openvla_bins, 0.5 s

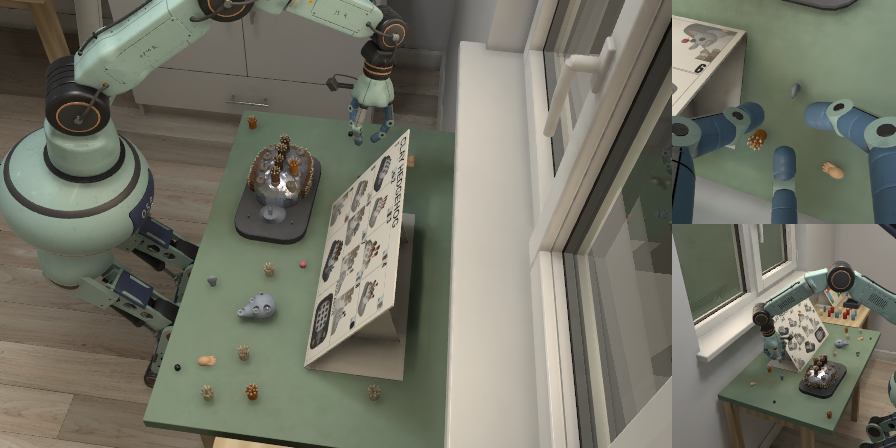R 62 -200 1533, -16 79 60, 43 -49 76, 33, tips 0 -24 147, 21 13 146, -21 12 147. Base. Camera 1210, 2 -63 -78

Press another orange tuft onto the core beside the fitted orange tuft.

190 180 140 127 125 124 64 128 127 128 128 128 128 127 128 128 128 128 128
